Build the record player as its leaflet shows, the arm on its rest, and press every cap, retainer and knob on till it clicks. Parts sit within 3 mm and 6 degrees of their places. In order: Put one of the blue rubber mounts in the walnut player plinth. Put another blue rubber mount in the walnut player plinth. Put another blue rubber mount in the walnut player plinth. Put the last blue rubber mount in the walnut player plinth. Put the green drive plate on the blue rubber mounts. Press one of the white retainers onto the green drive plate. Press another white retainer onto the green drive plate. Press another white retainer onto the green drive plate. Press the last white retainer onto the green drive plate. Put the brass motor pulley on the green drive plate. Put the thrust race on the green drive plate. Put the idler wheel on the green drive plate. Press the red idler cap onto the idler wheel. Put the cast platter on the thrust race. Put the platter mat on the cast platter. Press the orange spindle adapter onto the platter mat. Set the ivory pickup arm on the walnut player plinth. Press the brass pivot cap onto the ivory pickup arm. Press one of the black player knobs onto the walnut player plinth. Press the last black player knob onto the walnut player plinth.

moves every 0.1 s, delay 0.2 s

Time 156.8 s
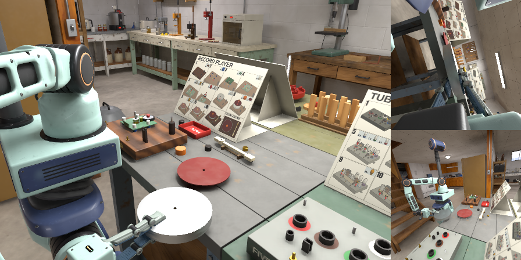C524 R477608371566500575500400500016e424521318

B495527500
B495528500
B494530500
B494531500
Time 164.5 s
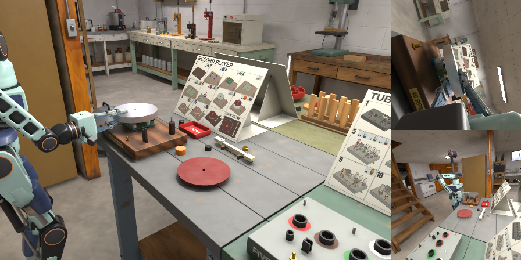C524 R429594502570498572498400499016e350520419

R500509500
R500504500
hold
hold
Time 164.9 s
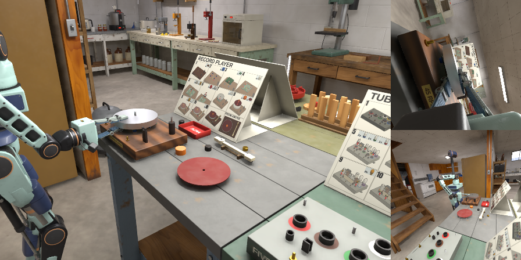C524 R429600502570499572499400500016e351525419

R500501501500500500514
R500501501500500500506
hold
R501504501
R501502501499498501506
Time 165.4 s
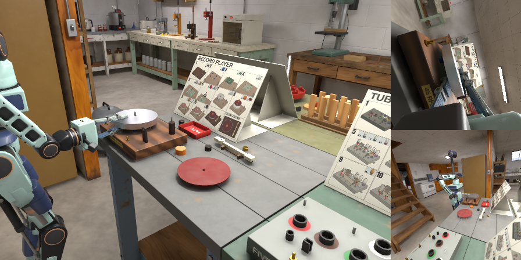C524 R429600502570499572499400500021e351525419

R500501501498494503500
R500500502496489504511
R499500503494486505500
R499501503493484505505e522473515
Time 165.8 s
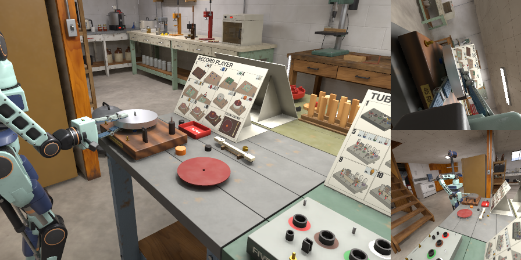C524 R429599502567501574500400501029e353522420

R498500503493483505500
R498500503493484504500
R498501503493484503500
R497501501493485503500
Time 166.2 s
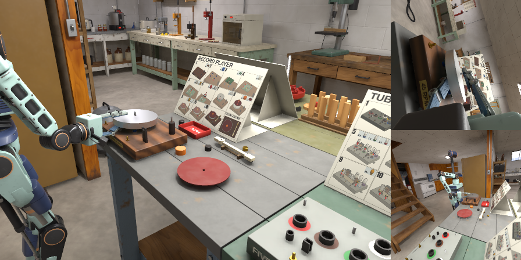C524 R428599503548514587506401512039e363509427

R497501497495490502500
R494500489497494501503
R492500479
R493500477
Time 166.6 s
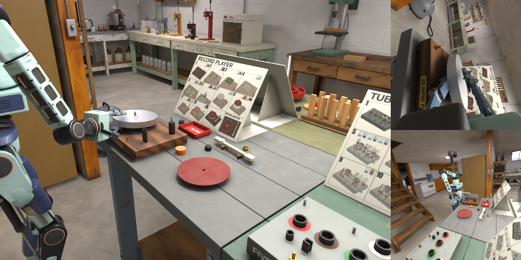C524 R428599504528524593507403523039e371503434

R495501480
R496500484
R497497486
R500493480500501500500
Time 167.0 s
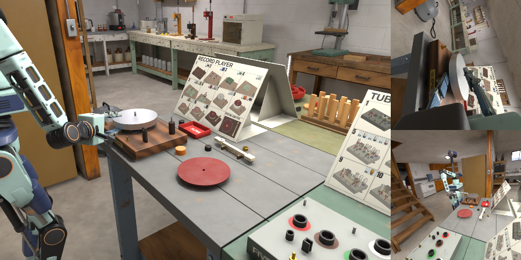C524 R425599495526525593507403524047e369502433

R505489470500502500500
R512489461499504500500e491499495
R520492456499508500500e491503493
R527496457500510501500e494507494
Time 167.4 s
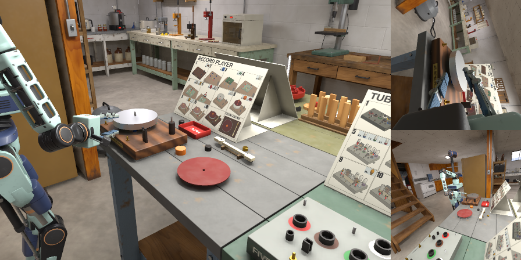C524 R425596485528525593507403524047e367501432

R532499458500512501500
R535501460499513500503
R536503461499513500503
R537506462500514500500
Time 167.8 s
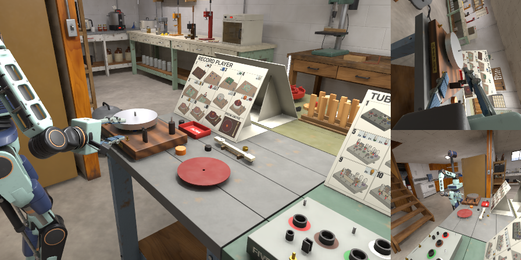C524 R436594466540526588511403524047e364504430

R538508462500515500500
R537509463499515500500
R537511463499515500500
R537513463500515499500e502527496
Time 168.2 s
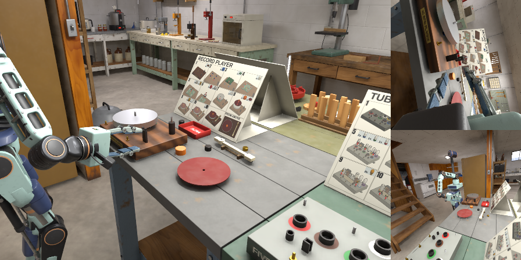C524 R450595452554527580515404522050e366511428

R537514463500515499500
R535515464500514500500
R533514468500513500500
R527512474500512499500
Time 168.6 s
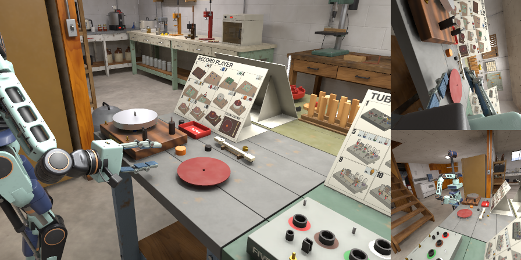C524 R468601434571527566520404518050e368522428

R519508482500509499500
R510505490
R504502497500502500500
hold
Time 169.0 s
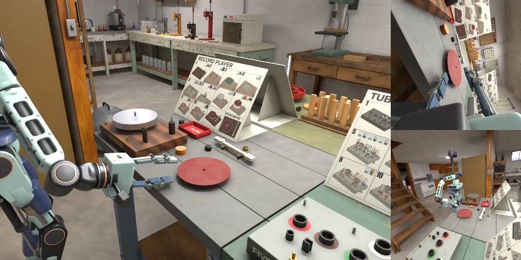C524 R480605423580526554522403514050e371533429

hold
hold
hold
R505504502
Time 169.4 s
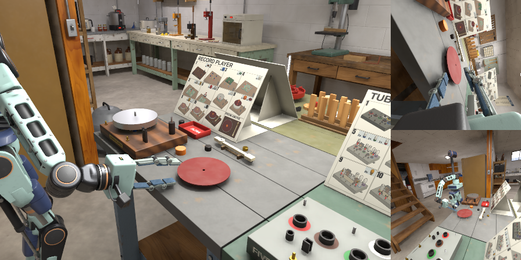C524 R481606422581526553522403514050e371534429

R509507505
R513506508
R515502509
R515501510
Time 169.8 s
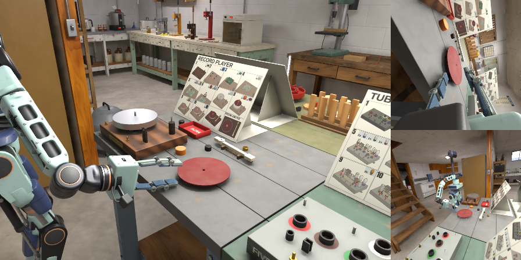C524 R483607423581526553522403514050e373536431

R513500508
hold
R502500501500501500477
R501497500
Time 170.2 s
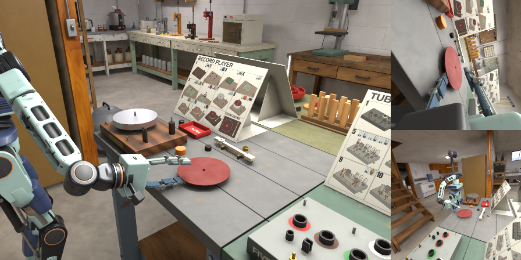C524 R488608427581526553522403514050e376539433

R501493500500500500460
R501491501
R501492501
R500494500
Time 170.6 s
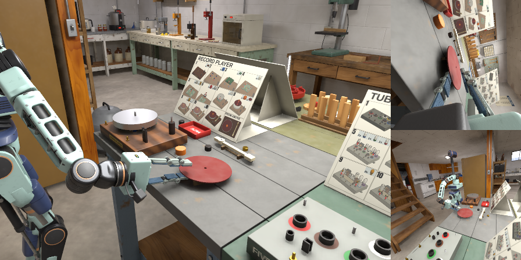C524 R490606427581526553522403514023e376537433

hold
R500500500
hold
hold
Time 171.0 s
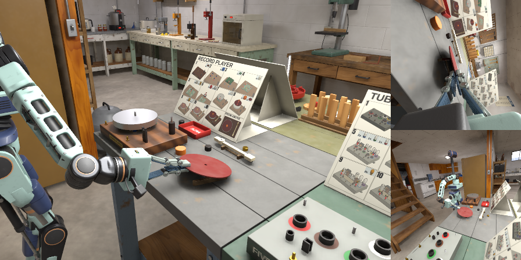C524 R490604427581526553522403514003e376534433

hold
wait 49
R500493500
R499485501
R494474507
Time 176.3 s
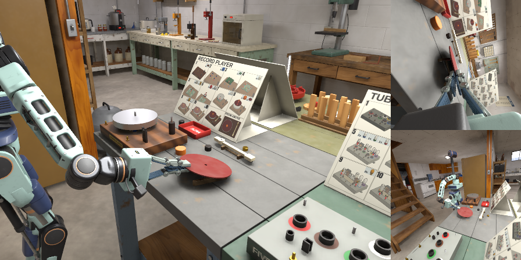C524 R490604428581526553522403514003e376535433

R487467515500499499500
R479467524500497499500
R473473531501495499500
R470479536502493498500
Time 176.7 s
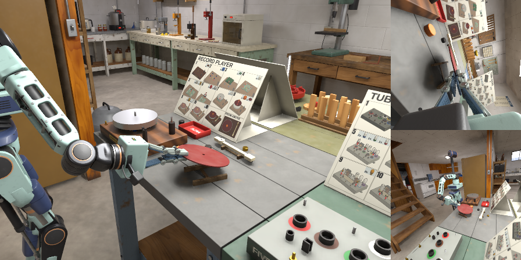C524 R487594431581526553521403514003e373521431

R469483537503492498500
R468486538503491497500
R468488537503490497500
R467490538503490497500e487488497
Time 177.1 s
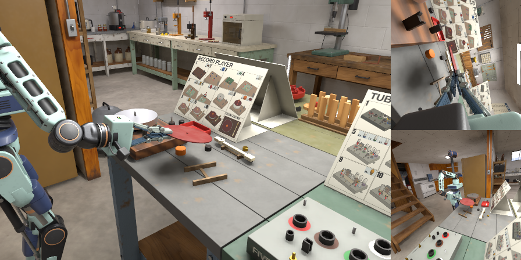C524 R474585445577523559519403514003e366505430

R467491538503491497500e487490497
R466494539503491497500e490492498
R467496539503490497500e493495499
R467498539503490497500e494498498
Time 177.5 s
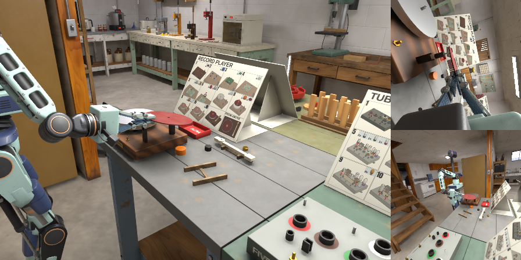C524 R461580459571518568514402512003e360498429

R466500539503491497500
R467503538503492497500
R468507538502494498500
R470513535502496499500
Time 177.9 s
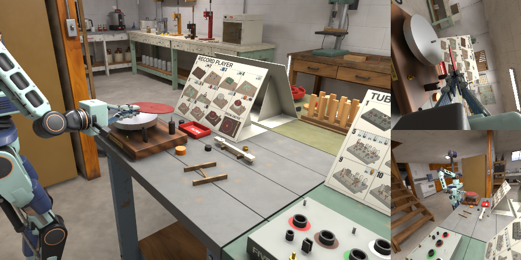C524 R444579478561512578508401510003e356496428

R474516530501497499500
R482516521e499513494
R490513512e499512495
R495507505
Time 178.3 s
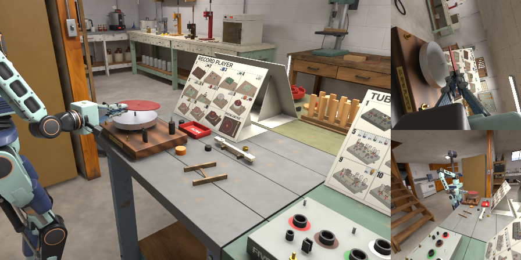C524 R433583492557509582505400508003e355499426

hold
hold
hold
hold
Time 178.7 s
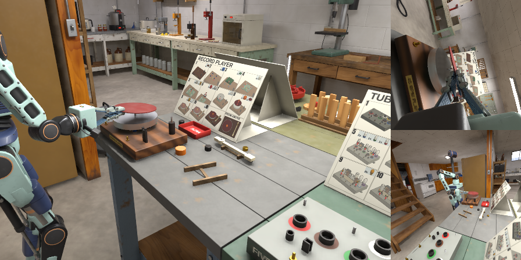C524 R428588496556509582505400507003e355502425

R500504499501500499500
R499509498502500498500
R499511498
R499511499
R500510501
